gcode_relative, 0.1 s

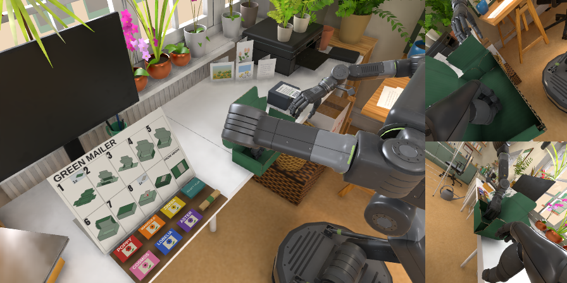R 397 -221 824, 13 33 -94, 37 86 35, 78, tips 15 1 124, 21 92 125, 4 94 125, -12 93 121, -28 95 107. L 452 46 749, 0 6 -100, 0 100 6, 0, tips 14 -56 117, 21 -48 122, 4 -51 122, -12 -59 122, -28 -61 109. Base. Camera 52 760 1609, 48 -54 -69, -76 -65 -2

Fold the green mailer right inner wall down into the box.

T1 G91 G1 X6.0 Y4.4 Z1.0 A1.1 B-0.2 C3.0 S68.2
T1 M100 (middle) 0.0 -1.5 0.0
T1 M100 (ring) 0.0 -0.9 0.0
T1 M100 (little) 0.9 -3.2 0.5
T2 G91 G1 X0.0 Y0.0 Z0.0 A0.0 B0.0 C0.0 S7.9
